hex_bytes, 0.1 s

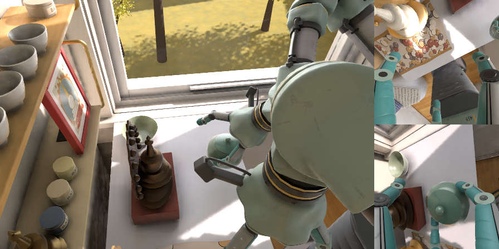R 93 512 415, -44 85 29, 71 52 -47, 103, tips 0 -74 147, 47 22 150, -48 22 149. L 106 372 134, 0 100 0, -14 0 99, 142, tips 0 82 147, 71 -41 147, -71 -41 147. Camera 623, 1 73 68, 100 -1 0

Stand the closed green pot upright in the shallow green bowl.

86673585A80578073960F800800800800800800800800800800800800800800800000800800800800800800800800800
